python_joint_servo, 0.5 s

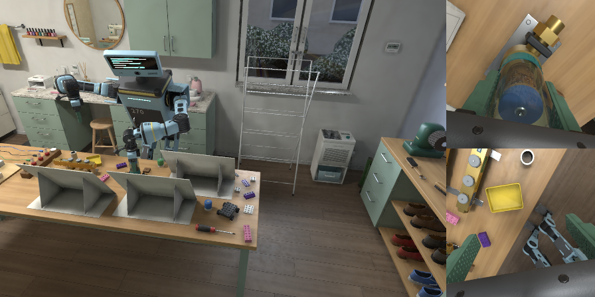R joints 138 60 -93 117 -70 101 -77, 406 -288 324, 0 -1 -100, -71 -70 0, 110. L joints 108 29 -95 89 86 -83 1, 531 136 106, 0 0 -100, -86 -51 0, 56. Torso joints 445. Base. Camera 1710 948 1057, -84 -19 -52, -24 97 3
right.servo_j([2.403, 1.054, -1.621, 2.040, -1.225, 1.771, -1.335])
right.gripper.move(0.110)
left.servo_j([1.877, 0.504, -1.654, 1.553, 1.504, -1.449, 0.017])
left.gripper.move(0.056)
torso.move(0.445)
base.move(0.000, 0.000, 0.000)

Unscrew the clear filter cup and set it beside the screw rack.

right.servo_j([2.404, 1.054, -1.621, 2.038, -1.225, 1.772, -1.337])
left.servo_j([1.872, 0.501, -1.645, 1.548, 1.500, -1.455, 0.537])
left.gripper.move(0.047)
